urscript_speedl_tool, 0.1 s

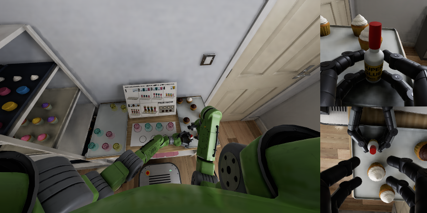R 250 715 252, 0 100 0, -18 0 98, 40, tips 18 -28 147, 18 28 146, -18 28 146, -18 -28 146. L 229 832 247, 95 26 17, 17 0 -98, 19, tips 19 18 146, 18 -18 145, -18 -19 145, -18 19 146. Base. Camera 865, 0 84 55, 100 0 0

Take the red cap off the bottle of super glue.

speedl(in_tool([0.000, 0.001, 0.009, 0.00, 0.00, 0.00]), a=5) # right
rq_move(177) # right
set_thumb([0.000, 0.025, 0.000]) # right
set_index([0.000, -0.027, 0.000]) # right
set_middle([0.000, -0.027, 0.000]) # right
set_ring([0.000, 0.027, 0.000]) # right
speedl(in_tool([0.000, 0.000, 0.000, 0.00, 0.00, 0.00]), a=5) # left
rq_move(245) # left
set_thumb([0.000, 0.000, 0.000]) # left
set_index([0.000, 0.000, 0.000]) # left
set_middle([0.000, 0.000, 0.000]) # left
set_ring([0.000, 0.000, 0.000]) # left
set_base([0.000, 0.000, 0.00])
